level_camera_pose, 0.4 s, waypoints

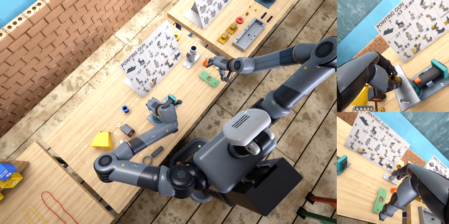R 266 1045 556, 0 100 0, -64 0 77, 96, tips 17 -13 122, 29 106 123, 6 107 125, -18 107 121. L -67 1110 362, 0 100 1, 74 1 -68, 14, tips 17 -30 124, 25 -61 125, 6 -61 124, -14 -43 57. Base. Camera 1302, 0 96 29, 100 0 0
R566761389500600500436500577096t500500500i500500500m500500500r500500500 L483778341500600501574501432014t500500500i500500500m500500500r500500500 B500500500

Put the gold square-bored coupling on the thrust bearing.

L483778340500600501574501432021t500504500i500496500m500496500
